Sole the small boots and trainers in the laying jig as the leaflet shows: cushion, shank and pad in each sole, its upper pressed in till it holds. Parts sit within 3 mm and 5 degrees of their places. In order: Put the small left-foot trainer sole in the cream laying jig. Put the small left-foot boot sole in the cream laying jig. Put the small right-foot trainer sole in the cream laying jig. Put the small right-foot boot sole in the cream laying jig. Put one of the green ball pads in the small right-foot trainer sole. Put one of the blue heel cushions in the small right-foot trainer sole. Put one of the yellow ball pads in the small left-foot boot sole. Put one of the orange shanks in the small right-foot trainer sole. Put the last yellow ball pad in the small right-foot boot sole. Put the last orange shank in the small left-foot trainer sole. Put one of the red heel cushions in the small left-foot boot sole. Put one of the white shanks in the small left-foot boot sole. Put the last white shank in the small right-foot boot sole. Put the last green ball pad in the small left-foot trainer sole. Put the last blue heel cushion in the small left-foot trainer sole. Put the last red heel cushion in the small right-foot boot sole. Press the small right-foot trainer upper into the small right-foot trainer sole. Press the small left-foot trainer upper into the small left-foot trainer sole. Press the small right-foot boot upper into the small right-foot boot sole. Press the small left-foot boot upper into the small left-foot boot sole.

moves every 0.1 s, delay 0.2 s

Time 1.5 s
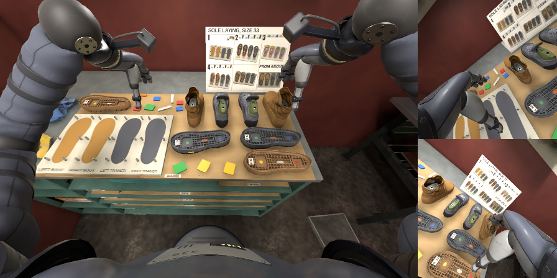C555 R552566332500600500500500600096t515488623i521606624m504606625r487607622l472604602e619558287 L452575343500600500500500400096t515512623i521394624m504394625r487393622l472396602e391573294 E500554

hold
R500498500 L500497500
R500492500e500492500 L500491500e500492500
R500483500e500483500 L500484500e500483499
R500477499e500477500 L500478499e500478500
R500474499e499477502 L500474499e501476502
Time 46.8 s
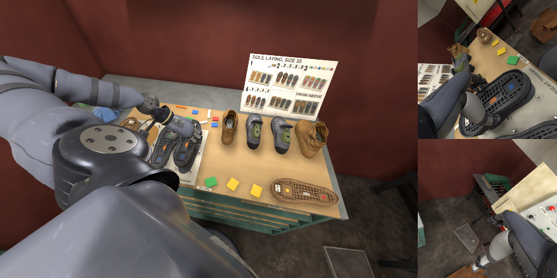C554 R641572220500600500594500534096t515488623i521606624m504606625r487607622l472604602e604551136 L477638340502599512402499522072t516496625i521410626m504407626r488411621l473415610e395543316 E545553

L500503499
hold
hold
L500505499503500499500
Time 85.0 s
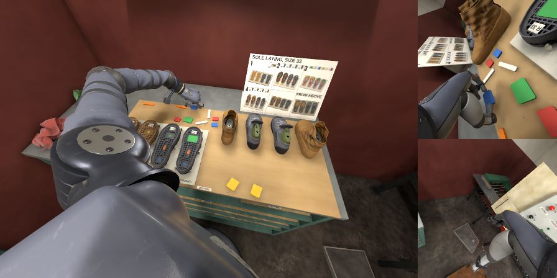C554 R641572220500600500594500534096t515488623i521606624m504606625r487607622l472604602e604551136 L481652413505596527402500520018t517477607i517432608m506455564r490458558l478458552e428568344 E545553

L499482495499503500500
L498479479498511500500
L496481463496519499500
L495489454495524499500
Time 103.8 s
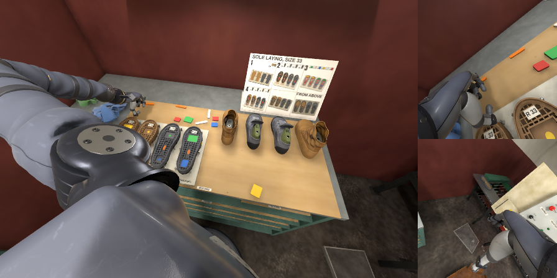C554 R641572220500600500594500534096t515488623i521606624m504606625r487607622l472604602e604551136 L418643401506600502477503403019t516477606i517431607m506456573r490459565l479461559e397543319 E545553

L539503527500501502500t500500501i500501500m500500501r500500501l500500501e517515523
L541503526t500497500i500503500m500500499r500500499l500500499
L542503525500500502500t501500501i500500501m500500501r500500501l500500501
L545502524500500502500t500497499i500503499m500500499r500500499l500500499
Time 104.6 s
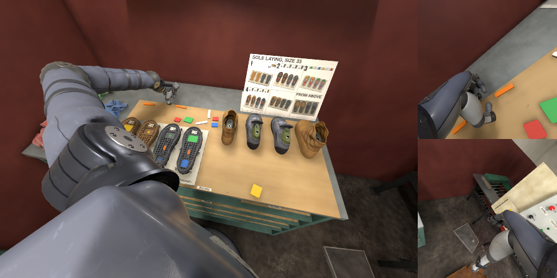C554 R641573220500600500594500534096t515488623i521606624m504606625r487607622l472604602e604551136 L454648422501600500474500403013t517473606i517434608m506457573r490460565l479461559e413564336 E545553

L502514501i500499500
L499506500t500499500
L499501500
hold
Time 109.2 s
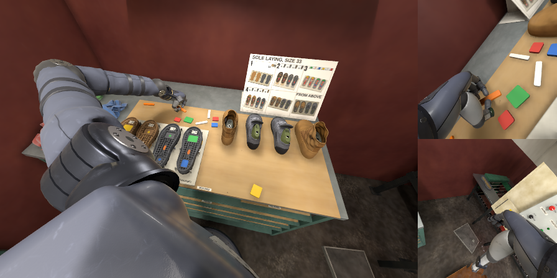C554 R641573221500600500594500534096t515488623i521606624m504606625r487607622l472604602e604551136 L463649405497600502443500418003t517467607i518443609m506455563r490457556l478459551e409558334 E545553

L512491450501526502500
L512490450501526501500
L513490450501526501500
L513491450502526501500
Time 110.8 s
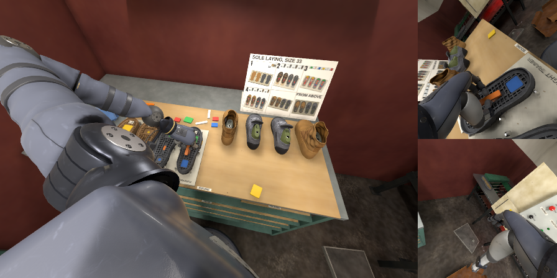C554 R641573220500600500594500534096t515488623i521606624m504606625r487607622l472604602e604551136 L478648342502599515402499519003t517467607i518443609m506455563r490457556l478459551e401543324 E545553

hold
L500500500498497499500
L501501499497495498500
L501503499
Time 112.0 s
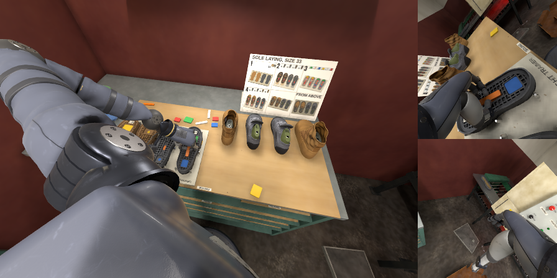C554 R641573220500600500594500534096t515488623i521606624m504606625r487607622l472604602e604551136 L478651342503599515401501514003t517467607i518443609m506455563r490457556l478459551e402545325 E545553

L500500497
hold
Lt501494497i502507496
Lt500498499i500502499
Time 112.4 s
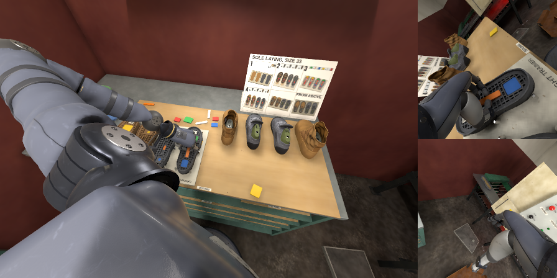C554 R641573221500600500594500534096t515488623i521606624m504606625r487607622l472604602e604551136 L478651341503599515401501514003t517467607i518443609m506455563r490457556l478459551e402545325 E545553

Lt500501500i500499500
Lt500503500i499498500
Lt500504501i499496500
Lt500502500i499495500m500501504r500501502l501501502
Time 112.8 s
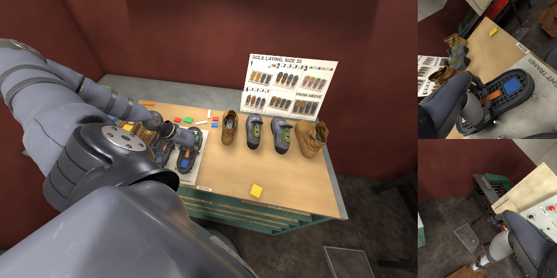C554 R641573220500600500594500534096t515488623i521606624m504606625r487607622l472604602e604551136 L478651341503599515401501514004t517468607i518442609m506455563r490457556l478459551e402545325 E545553

Lt501499499i500497499m500502507r500502506l501502505
Lm500502508r500501503l500501504
Lm500500506r500503504l500501502
L500497500m500500502r500502504l500500502
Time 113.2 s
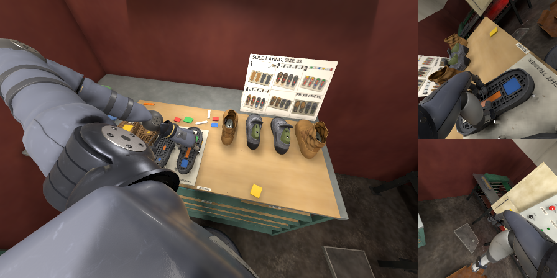C554 R641573220500600500594500534096t515488623i521606624m504606625r487607622l472604602e604551136 L478651341503599515401501514006t518469606i518438608m506457570r490458561l478460555e402545325 E545553

L500495500m500500502
L500493500m500500502
L500492500r500500502l500500502
L499495500
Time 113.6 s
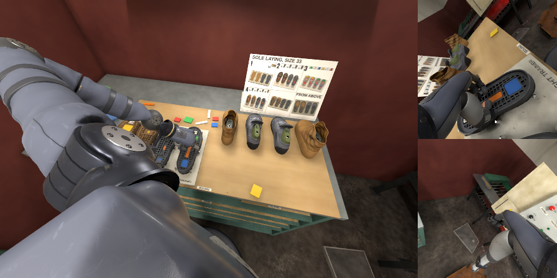C554 R641573220500600500594500534096t515488623i521606624m504606625r487607622l472604602e604551136 L478649341503599515401501514006t518468606i518437608m506457573r490460564l478460557e401543325 E545553

Lr500499501
Ll501500501
hold
L501498500
L501490500
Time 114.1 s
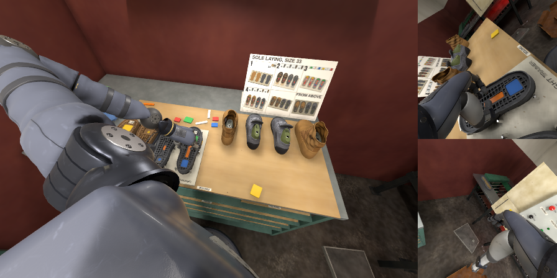C554 R641573220500600500594500534096t515488623i521606624m504606625r487607622l472604602e604551136 L478648341503599515401501514006t518468606i518437608m506457574r490460566l479461559e401542324 E545553

L504483500t500502501i500498500
L519483499499503500500
L536489497498505500500t499504501i499496500
L547496497497506501500t499503500
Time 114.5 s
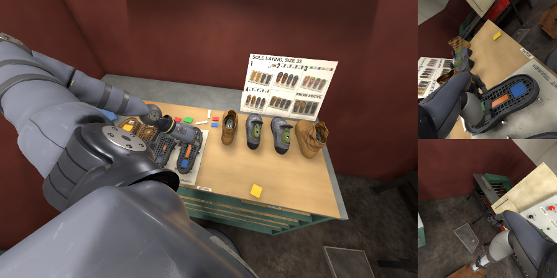C554 R641573221500600500594500534096t515488623i521606624m504606625r487607622l472604602e604551137 L482642341504599514401502516008t518470607i518436608m506457574r490460566l479461559e402540324 E545553

L552501497497506501500t499504500i499497500
L552504495497506501500t500503500i500497500
L550504491498507501500t500504500i500497500
L547504483498507501500t500504500i500497500
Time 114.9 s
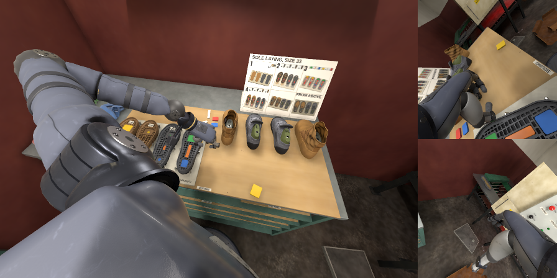C554 R641573220500600500594500534096t515488623i521606624m504606625r487607622l472604602e604551136 L501641339504599510403501524014t517473607i517432608m506457574r490460566l479461559e406552331 E545553

L545504477498506501500t500504500i500497500e532540515
L542503471498506500500t499503500i499497500e535534513
L538503467498506501500t499503500i499496500
L535503463497505501500t499503500
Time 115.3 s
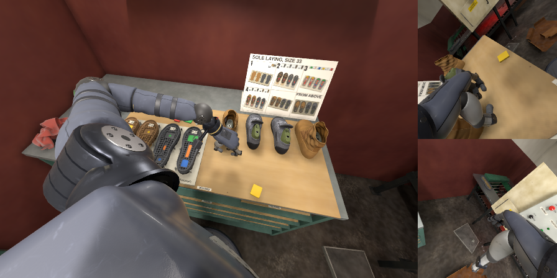C554 R641572220500600500594500534096t515488623i521606624m504606625r487607622l472604602e604551136 L522643331503600506406500533020t517478607i517429608m506457574r490460566l479461559e420573339 E545553

L533503460498505500500i500497500
L531503459498505501500t500503500i500497500
L529505460498505501500t500504500i500497499
L527510464498505501500
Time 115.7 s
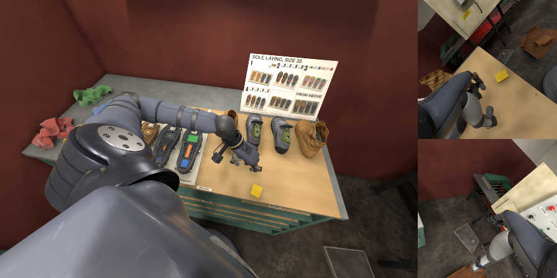C554 R641572220500600500594500534096t515488623i521606624m504606625r487607622l472604602e604551136 L537645314501600503409500541026t516481607i516424608m506457574r490460566l479461559e436587342 E545553

L523516469499504501500
L514518482499502500500
L504518494
L500511499
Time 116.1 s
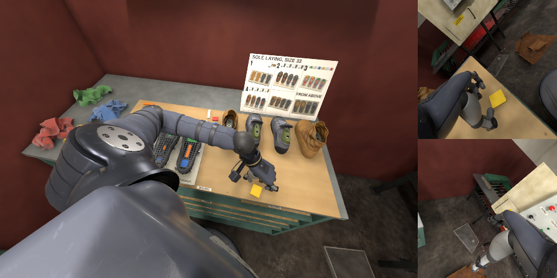C554 R641572221500600500594500534096t515488623i521606624m504606625r487607622l472604602e604551136 L548650299499600500412499547030t516485607i516422607m506457574r490460566l479461559e452599340 E545553

L499504500
hold
hold
L500505501
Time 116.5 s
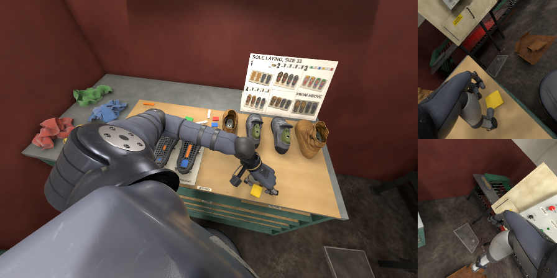C554 R641572220500600500594500534096t515488623i521606624m504606625r487607622l472604602e604551136 L549654298500600500412500547030t516485607i516422607m506457574r490460566l479461559e454601338 E545553

L499510501500501500500
L499512501
L500511501
L500510500
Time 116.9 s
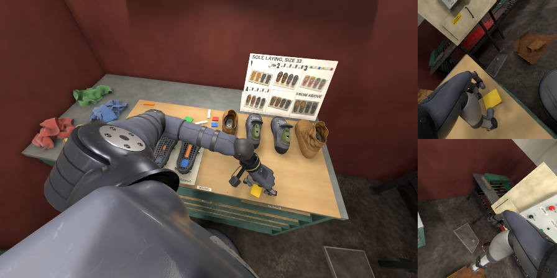C554 R641572220500600500594500534096t515488623i521606624m504606625r487607622l472604602e604551136 L548658299500600500412500548030t516485607i516422607m506457574r490460566l479461559e454602338 E545553

L500508500
L500504500
L500501500
hold
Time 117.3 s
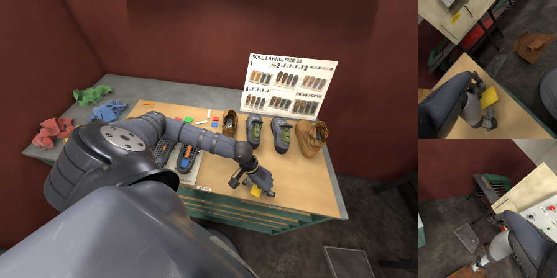C554 R641572221500600500594500534096t515488623i521606624m504606625r487607622l472604602e604551136 L548661299500600500412500548030t516485607i516422607m506457574r490460566l479461559e453603337 E545553

Lt500495499i500505500
hold
Li500505501
Lt501496500i501505500
Li501505500
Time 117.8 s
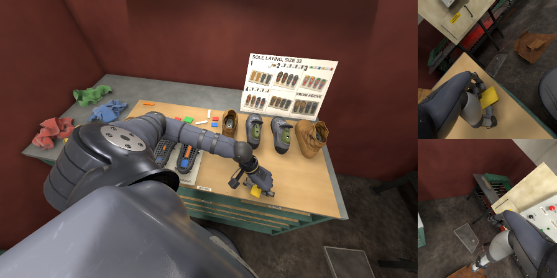C554 R641572220500600500594500534096t515488623i521606624m504606625r487607622l472604602e604551136 L549661299500600500412500548023t516480606i516427607m506457574r490460566l479461559e453603337 E545553

Li501505500
Lt500503500i500501500
Lt500500499i500502499m500500499r500500499
Lt500498499i500503499m500500497r500500497l500500497
Lt500496499i500504499
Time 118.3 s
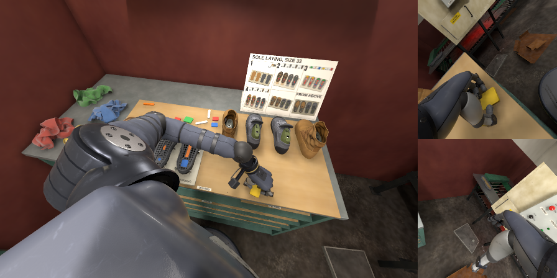C554 R641572221500600500594500534096t515488623i521606624m504606625r487607622l472604602e604551136 L549661299500600500412500548021t517480606i517431608m506457574r490460566l479461559e454603337 E545553

Lm500500497r500500497
Lm500500497r500500497l500499498
Li501505498m500500497l501499498
Lm500500497r500500497l500499498
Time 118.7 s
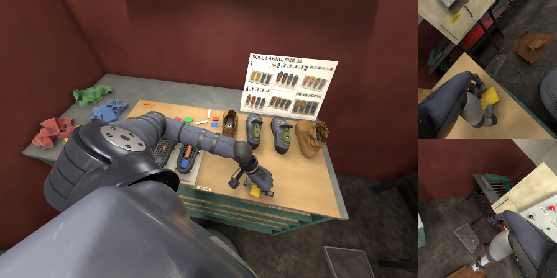C554 R641572221500600500594500534096t515488623i521606624m504606625r487607622l472604602e604551136 L549661299500600500412500548020t517478607i517431608m506457571r490460563l479461556e454603337 E545553

L500498500
L500494500m500500497r500499498l500499498
L501490500
L501486500
